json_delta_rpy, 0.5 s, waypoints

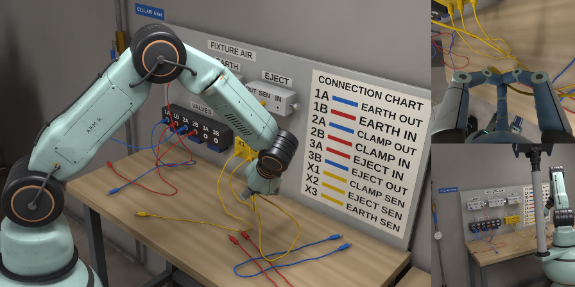R 493 -162 156, 33 50 -80, -42 -68 -60, 2, tips 0 -9 131, 7 1 133, -9 3 133. Base. Camera -397 -860 880, 64 61 -46, 69 -72 0

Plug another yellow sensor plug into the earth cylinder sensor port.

{"arm": {"position": {"x": -8.1, "y": 94.2, "z": 55.4}, "rotation": {"roll": -1.4, "pitch": -2.9, "yaw": -26.5}, "grip": 0.00, "thumb": {"thumb_x": 0.0, "thumb_y": 3.4, "thumb_z": -2.2}, "index": {"index_x": -11.4, "index_y": -3.6, "index_z": -8.3}, "middle": {"middle_x": 10.7, "middle_y": -3.9, "middle_z": -7.4}}, "base": {"forward": 0.1, "left": 0.0, "turn_left": 0.0}}
